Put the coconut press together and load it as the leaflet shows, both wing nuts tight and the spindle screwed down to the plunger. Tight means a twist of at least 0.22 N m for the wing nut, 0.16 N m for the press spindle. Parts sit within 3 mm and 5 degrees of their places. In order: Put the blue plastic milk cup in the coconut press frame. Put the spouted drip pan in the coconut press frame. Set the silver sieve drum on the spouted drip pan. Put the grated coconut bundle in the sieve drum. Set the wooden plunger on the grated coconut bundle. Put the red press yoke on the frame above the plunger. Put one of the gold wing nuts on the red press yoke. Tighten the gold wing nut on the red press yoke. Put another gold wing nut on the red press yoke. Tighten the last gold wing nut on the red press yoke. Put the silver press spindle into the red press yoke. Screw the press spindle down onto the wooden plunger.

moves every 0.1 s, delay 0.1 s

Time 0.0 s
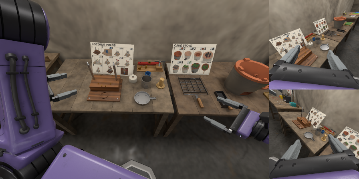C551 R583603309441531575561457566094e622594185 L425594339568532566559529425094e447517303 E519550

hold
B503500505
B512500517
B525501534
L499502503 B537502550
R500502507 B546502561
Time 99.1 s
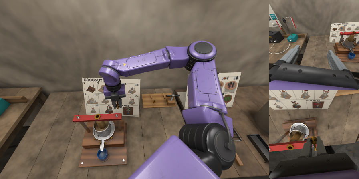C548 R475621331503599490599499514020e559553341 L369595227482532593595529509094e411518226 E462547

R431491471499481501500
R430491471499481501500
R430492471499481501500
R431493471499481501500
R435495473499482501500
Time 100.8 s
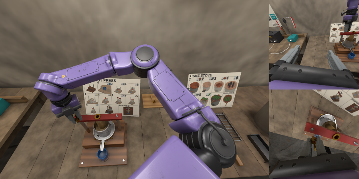C548 R431621313507599490584500554020e509552332 L369595227482532593595529508094e411518226 E462547

R496501506
R492503511
R489505515
R489505515
R491504512
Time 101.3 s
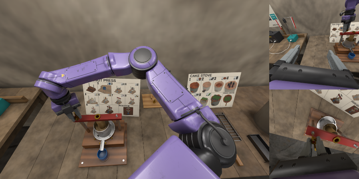C548 R428622317507599489584500554020e507553331 L369595227482532593595529508094e411518226 E462547

R495503508
R498503504
R499505501
R500506500
R500508500
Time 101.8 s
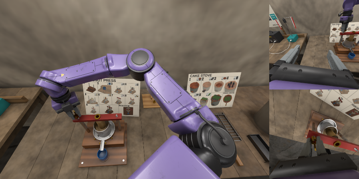C548 R427624319507599490584500554020e506555331 L369595227482532593595529508094e411518226 E462547

R500507500
R500506500
R500504500
hold
R500503500
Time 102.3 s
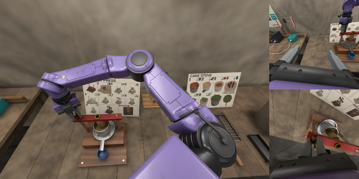C548 R426626319507599490584500554020e505556331 L369595227482532593595529508094e411518226 E462547

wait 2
R500503499500507500500
R500503499500515500500
R500503499500522500500
R500503499500525500500
R500503499500525500500
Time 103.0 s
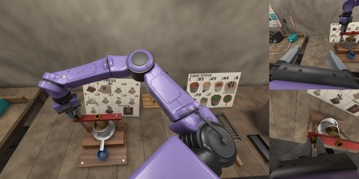C548 R426626319505599489590500543020e506556332 L369595227482532593595529508094e411519226 E462547

R500503499500525500500
R500503499500525500500
R500503499500526500500
R500503499500526500500
R500503499500526500500
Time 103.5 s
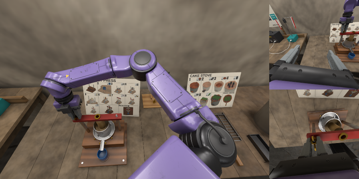C548 R426626319501599488599500511020e508557333 L369595227482532593595529508094e411518226 E462547

R500503499500525500500
R500503499500525500500
R500503499500525500500
R500503499500526500500
R500503499500526500500
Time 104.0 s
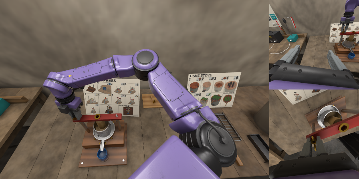C548 R426626319497599488597500477020e510558334 L369595227482532593595529508094e411518226 E462547

R500503499500526500500
R499503499500525500500
R499503499500524500500
R500503499500518500500
hold
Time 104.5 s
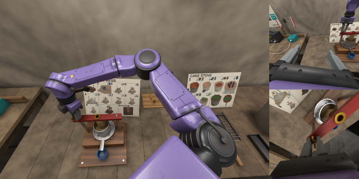C548 R426626319493599490584500445020e512558335 L369595227482532593595529508094e411518226 E462547

hold
hold
hold
hold
R500503499500500500540
R500503499500500500540
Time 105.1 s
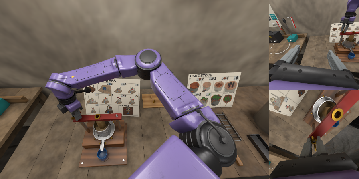C548 R426626319492599491578500438020e512558336 L369595227482532593595529508094e411518226 E462547

R500503499500500500540
R499500500500500500514
hold
hold
R510496504503499498500
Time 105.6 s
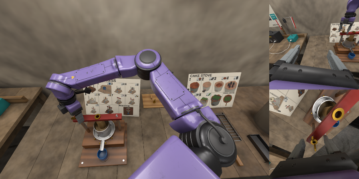C548 R426627319493599491578500438064e512558336 L369595227482532593595529508094e411518226 E462547

R526490510508497494500
R539488511510495493500
R543490505508493494500
R536495493505493497500
R524498478502492498500
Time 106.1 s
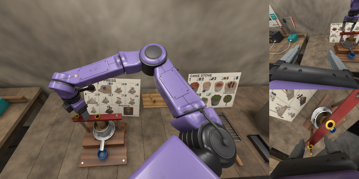C548 R435624322498600499581500441064e518553337 L369595227482532593595529508094e411518226 E462547

R508500467501492499500
R493500460500492499500
R480500462500493500500
R470500471500493500500
R467500488500493500500
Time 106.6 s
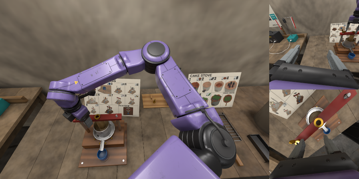C548 R438623310500600501586500450064e516551335 L369595227482532593595529508094e411518226 E462547

R469501508500492500500
R480501526499492500500
R493501540499492501500
R507500545500493501500
R520500544500493501500
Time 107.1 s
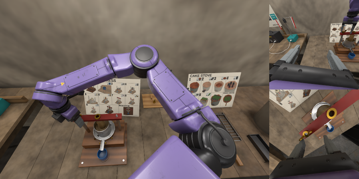C548 R429624313500600500591500459064e509553332 L369595227482532593595529509094e411518226 E462547

R529500533501493500500
R535501517500493500500
R532501496500493500500
R524500478500493500500
R511500464500492499500
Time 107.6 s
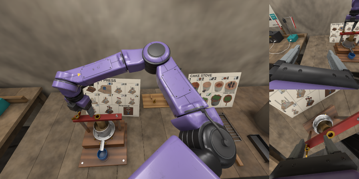C548 R439624324499600500595501468064e520552337 L369595227482532593595529508094e411518226 E462547

R498500457500492499500
R485500460500492499500
R475500469500492500500
R469500488500493500500
R470500508500493500500
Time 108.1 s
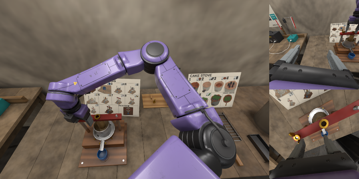C548 R438624310500600501598500478064e516551335 L369595227482532593595529508094e411518226 E462547

R477500527500493500500
R487500541500492501500
R500500547500492501500
R513500546500493501500
R524501535500493500500
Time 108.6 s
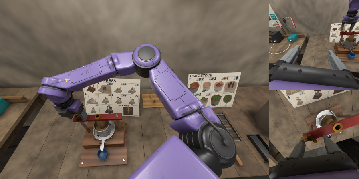C548 R430624319500600500599500488064e511553334 L369595227482532593595529509094e411518226 E462547

R531501517500493500500
R531500496500493500500
R527500477501493500500
R516500464500493500500
R504500456500492500500
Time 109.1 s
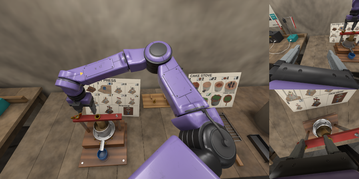C548 R440624325499600500600501498064e521552337 L369595227482532593595529508094e411518226 E462547

R490500460500492499500
R478500470500492499500
R471500488500493500500
R468500508500493500500
R473500527499493501500
